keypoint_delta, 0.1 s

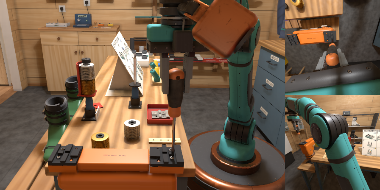R 67 176 483, 1 100 -3, 99 -1 14, 31. Camera 1292, 0 37 93, 100 -1 0

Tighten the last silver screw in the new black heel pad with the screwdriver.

R502503499505500528478502477
